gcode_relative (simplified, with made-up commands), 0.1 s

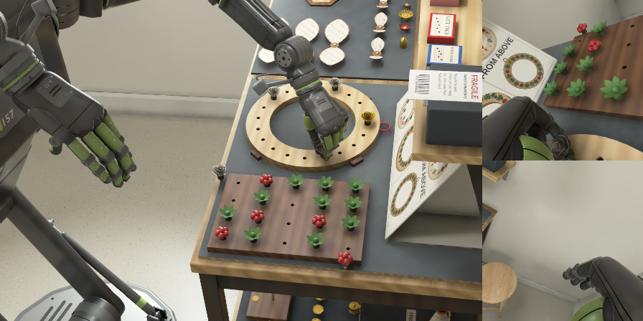R 446 -228 499, 0 0 -100, 100 0 0, 96, tips 15 -12 123, 21 106 124, 4 106 125, -13 107 122, -28 104 102. L 550 345 43, 4 -3 -100, -86 52 -5, 3, tips 16 -34 124, 17 -59 125, 7 -45 64, -10 -42 58, -23 -41 53. Base. Camera 1036 -838 1217, -37 63 -68, 90 43 -9

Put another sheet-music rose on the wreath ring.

T2 G91 G1 X0.0 Y0.0 Z0.0 A0.0 B0.0 C0.0 S0.0
T2 M100 (thumb) -0.2 2.5 0.6
T2 M100 (index) 0.2 -1.1 0.5
